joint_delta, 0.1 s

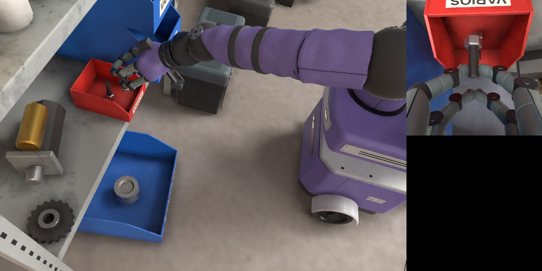R joints -65 65 -65 104 -53 -26 16, 710 185 107, 78 0 -63, 0 100 0, 9, tips 19 -13 147, 18 12 147, -18 6 146, -18 -6 146. Torso joints 51. Camera 446 674 677, 4 -55 -83, -96 -25 12

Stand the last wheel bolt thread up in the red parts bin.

R503532501489530492497491t500509496i500486494m500491496r500509496
